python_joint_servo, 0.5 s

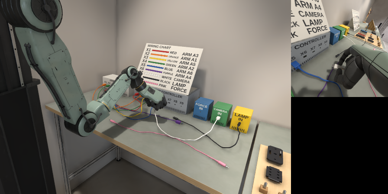R joints -73 12 108 -32 -91 77, 336 508 65, 3 37 -93, 100 -9 0, 3, tips 22 40 128, 27 70 131, 8 54 75, -14 52 67. Torso joints 662. Base. Camera 514 -430 493, -24 90 -36, 96 27 4
arm.servo_j([-1.282, 0.202, 1.885, -0.561, -1.583, 1.346])
arm.gripper.move(0.003)
arm.move_thumb(0.022, 0.040, 0.128)
arm.move_index(0.027, 0.070, 0.131)
arm.move_middle(0.008, 0.054, 0.075)
arm.move_ring(-0.014, 0.052, 0.067)
torso.move(0.662)
base.move(0.000, 0.000, 0.000)

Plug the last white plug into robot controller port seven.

arm.servo_j([-1.331, 0.435, 1.459, -0.718, -1.595, 1.697])
arm.gripper.move(0.000)
arm.move_thumb(0.025, 0.058, 0.120)
arm.move_index(0.028, 0.052, 0.120)
arm.move_ring(-0.014, 0.051, 0.067)
